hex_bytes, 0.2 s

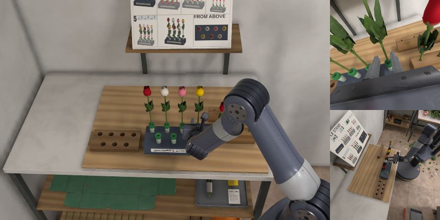R 80 1061 954, 6 41 91, 100 -1 -6, 28. Base. Camera 2014, -3 72 69, 100 5 0

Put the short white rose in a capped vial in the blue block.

7C37F872D800800800BE9800800800
